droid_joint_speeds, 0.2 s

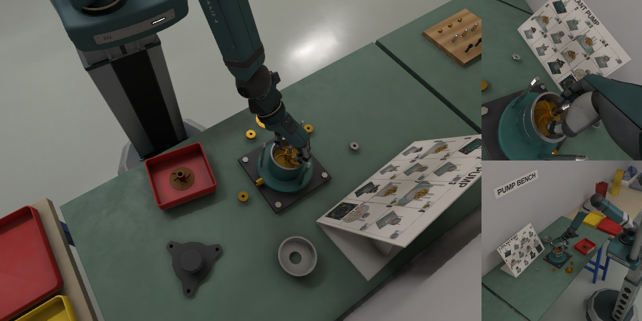R joints -27 48 108 -13 0, 561 267 125, 0 0 -100, 89 45 0, 40, tips 15 20 124, 21 75 125, 5 75 125. Torso joints 810. Base. Camera 841 -34 837, -39 22 -89, 48 88 0

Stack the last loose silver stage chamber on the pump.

[0.00, -0.37, 0.10, 0.27, 0.00, 0.59, 0.000, 0.000, 0.000, 0.000, 0.000, 0.000, -0.005, -0.007, 0.000, 0.000, 0.000, 0.000, 0.00]
